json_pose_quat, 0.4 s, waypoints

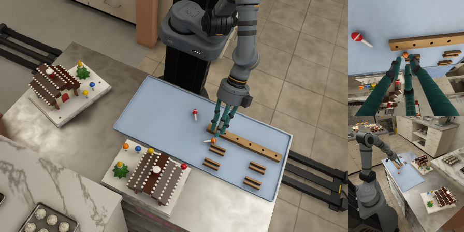R 484 331 64, 46 5 -88, -55 79 -25, 28. Base. Camera 1060 332 1008, -50 -16 -85, -43 90 8
{"arm": {"position": [0.484, 0.331, 0.064], "rotation": [0.234, -0.316, 0.918, -0.056], "gripper": 0.028}, "base": [0.000, 0.000, 0.000]}

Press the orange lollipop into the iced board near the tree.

{"arm": {"position": [0.484, 0.331, 0.052], "rotation": [0.236, -0.313, 0.918, -0.054]}}
